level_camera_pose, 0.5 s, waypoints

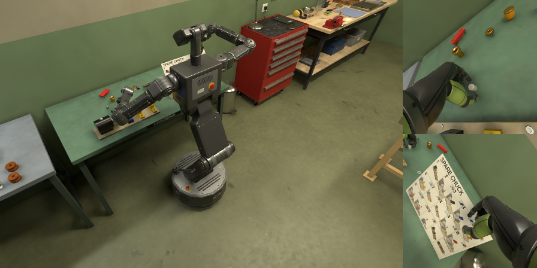R -22 834 1749, 1 100 1, -93 0 36, 14, tips 15 27 125, 15 67 125, 7 44 74, -10 40 66, -21 39 60. L -582 1121 1411, 0 100 1, 81 0 -59, 23, tips 15 -21 124, 15 -73 125, 7 -43 74, -10 -40 66, -21 -39 60. Base. Camera 1980, 0 71 71, 100 0 0
R494708687501600501407500536014t500500500i500500500m500500500r500500500l500500500 L354780603500600501581500441023t500500500i500500500m500500500r500500500l500500500 B500500500

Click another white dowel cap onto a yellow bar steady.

R494708687501600500407500536014i500500499l500500501 L354780603500600501581500441011t500493500i500509500m500501499
